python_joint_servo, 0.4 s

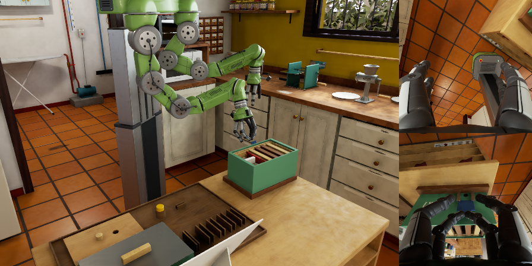R joints -49 4 28 76 22 -128 31, 450 73 146, 33 -22 -92, 54 84 0, 38, tips 19 -27 147, 18 27 147, -18 5 145, -18 -9 146. L joints 27 -39 96 55 60 -147 123, 395 355 255, 0 0 -100, 0 -100 0, 126, tips 18 74 147, 18 -74 147, -18 -74 147, -18 74 147. Torso joints 830. Base. Camera 787 -1255 725, -38 85 -38, 92 40 -1
right.servo_j([-0.849, 0.064, 0.481, 1.319, 0.383, -2.232, 0.546])
right.gripper.move(0.038)
right.move_thumb(0.019, -0.027, 0.147)
right.move_index(0.018, 0.027, 0.147)
right.move_middle(-0.018, 0.005, 0.145)
right.move_ring(-0.018, -0.009, 0.146)
left.servo_j([0.463, -0.686, 1.681, 0.966, 1.040, -2.571, 2.147])
left.gripper.move(0.126)
left.move_thumb(0.018, 0.074, 0.147)
left.move_index(0.018, -0.074, 0.147)
left.move_middle(-0.018, -0.074, 0.147)
left.move_ring(-0.018, 0.074, 0.147)
torso.move(0.830)
base.move(0.000, 0.000, 0.000)

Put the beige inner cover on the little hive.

right.servo_j([-0.841, 0.080, 0.439, 1.289, 0.335, -2.147, 0.509])
right.gripper.move(0.037)
right.move_index(0.018, 0.027, 0.146)
right.move_ring(-0.018, -0.008, 0.146)
